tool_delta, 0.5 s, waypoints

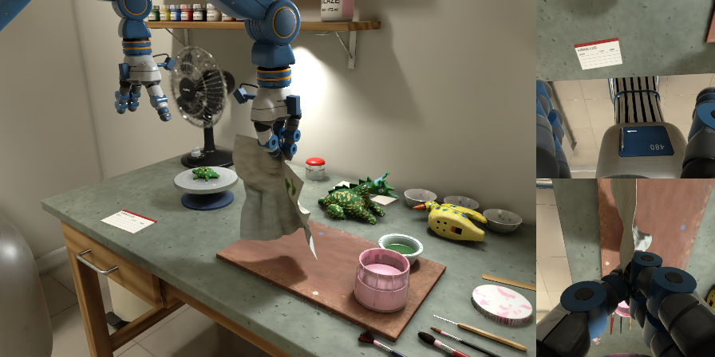R 14 229 725, 4 100 4, 63 -5 78, 0, tips 0 -5 116, 18 7 119, -17 9 120. L -279 193 915, 0 100 0, 78 0 -63, 115, tips 0 72 116, 15 -71 117, -15 -71 117. Camera 491, 0 37 93, 100 1 0

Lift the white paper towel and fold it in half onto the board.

R500500500500500500501t500507495i498494497m502493497
